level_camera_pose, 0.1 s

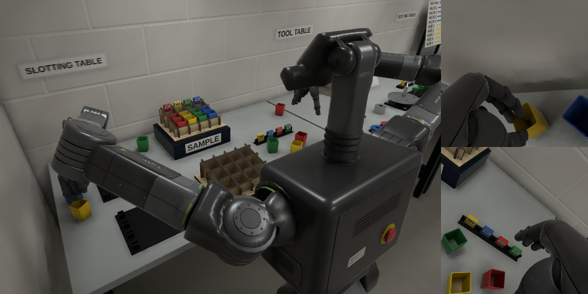R 319 430 974, 0 100 0, -54 0 84, 96, tips 15 -12 123, 21 106 124, 4 106 125, -13 107 122, -28 104 102. L -427 548 632, 0 100 1, 42 -1 91, 14, tips 15 -33 124, 23 -61 126, 6 -62 126, -9 -40 66, -22 -39 59. Base. Camera 634, -1 53 85, 100 1 0
R580607493500600500446500584096t500500500i500500500m500500500r500500500l500500500 L393637408500600501542499591014t500500500i500500500m500500500r500500500l500500500 B500500500

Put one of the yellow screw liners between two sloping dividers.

R580608494 L393637408500600501542499591011t500498500i500502500m501503500
